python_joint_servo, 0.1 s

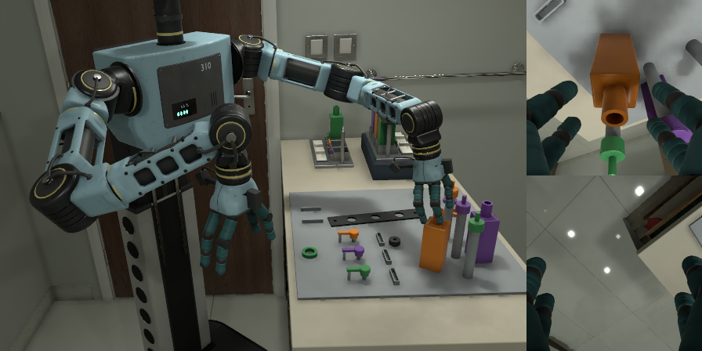R joints 55 45 -44 105 70 -114 -44, 471 -232 247, 0 0 -100, 0 100 0, 112, tips 19 -66 131, 19 66 131, -19 66 131, -19 -66 131. L joints 71 33 -73 66 64 -77 -52, 639 243 160, 25 3 -97, -12 99 0, 62, tips 18 40 131, 19 -39 131, -19 -39 131, -19 39 131. Torso joints 788. Base. Camera 987 -733 720, -61 67 -43, 76 65 -4
right.servo_j([0.963, 0.786, -0.768, 1.834, 1.225, -1.986, -0.768])
right.gripper.move(0.112)
right.move_thumb(0.019, -0.066, 0.131)
right.move_index(0.019, 0.066, 0.131)
right.move_middle(-0.019, 0.066, 0.131)
right.move_ring(-0.019, -0.066, 0.131)
left.servo_j([1.242, 0.584, -1.268, 1.144, 1.121, -1.352, -0.910])
left.gripper.move(0.062)
left.move_thumb(0.018, 0.040, 0.131)
left.move_index(0.019, -0.039, 0.131)
left.move_middle(-0.019, -0.039, 0.131)
left.move_ring(-0.019, 0.039, 0.131)
torso.move(0.788)
base.move(0.000, 0.000, 0.000)

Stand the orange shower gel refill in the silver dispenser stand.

left.servo_j([1.230, 0.579, -1.271, 1.133, 1.115, -1.335, -0.912])
left.gripper.move(0.063)
left.move_index(0.019, -0.040, 0.131)
left.move_middle(-0.019, -0.040, 0.131)
left.move_ring(-0.019, 0.040, 0.131)
